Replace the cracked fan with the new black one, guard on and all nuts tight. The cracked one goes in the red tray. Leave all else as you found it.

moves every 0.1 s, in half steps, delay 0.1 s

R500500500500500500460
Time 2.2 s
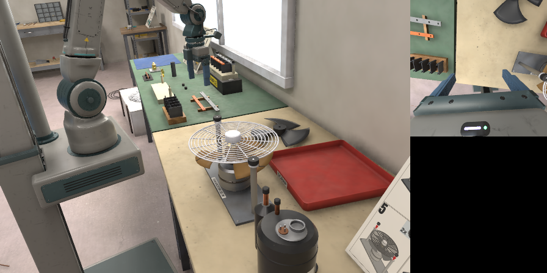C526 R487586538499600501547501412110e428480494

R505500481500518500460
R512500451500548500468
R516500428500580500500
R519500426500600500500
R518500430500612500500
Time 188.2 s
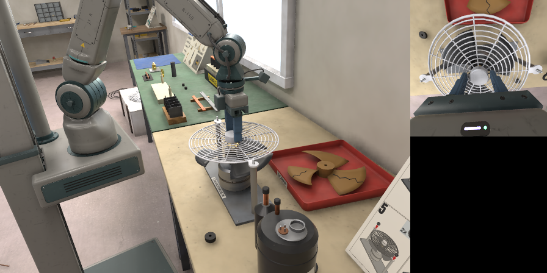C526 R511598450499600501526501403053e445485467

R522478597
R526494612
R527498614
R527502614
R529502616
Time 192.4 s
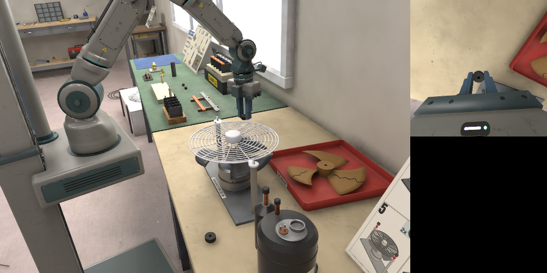C526 R524608507499600501579501439024e460494482

R489414490498392500500
R475424478498392500500
R463436465500392500500
R450458449500392502500
R443476442500392502500
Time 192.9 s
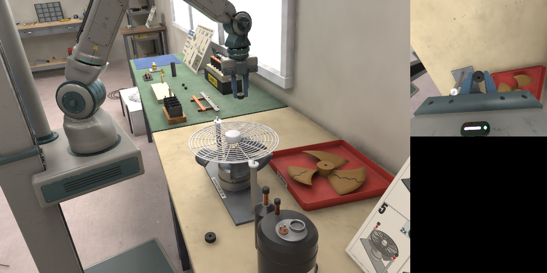C526 R520590502500600499598500518024e451487474

R437492439500392502500
R437498439500398500500
R441500441500418500500
R448502449500444500500
R464508463500472502500
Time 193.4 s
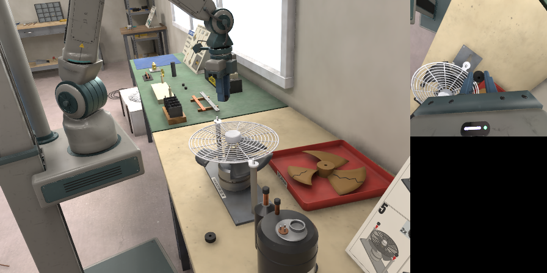C526 R505587486500600499546501589024e433480467

R478514476
R492512488
R497504495500500500500
hold
hold
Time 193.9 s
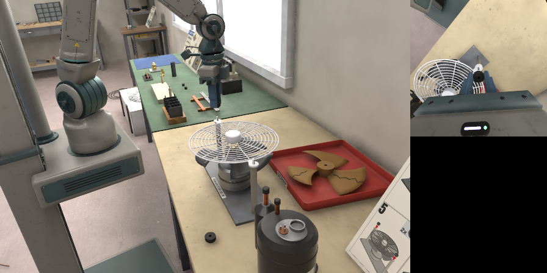C526 R501589482500600499539501592024e431480467

hold
R500502500
R502506500
R502510500
R502512500
R500512500
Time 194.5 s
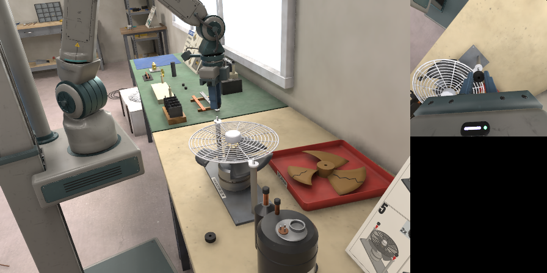C526 R501591482500600499539501592024e432480466

R500512500
R500512500
R500512500
R500512500
R500512500
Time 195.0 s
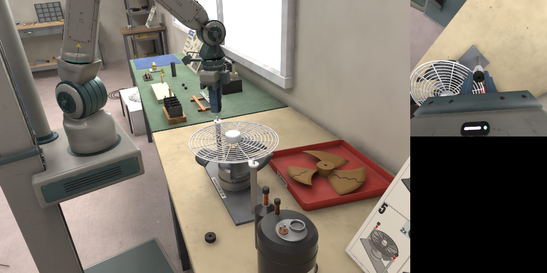C526 R501594482500600499539501592024e435481465

R500512500
R498512500
R498514500
R500514500
R502512500
